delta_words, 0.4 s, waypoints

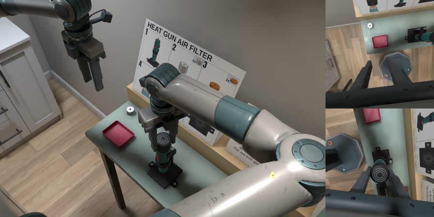R 0 710 465, 0 100 0, 89 0 46, 51. L -217 597 615, 0 100 -1, 73 -1 -68, 48. Camera 923, 0 76 65, 100 0 0

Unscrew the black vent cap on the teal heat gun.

R away 1 tipaway 0 open 14 L right 0
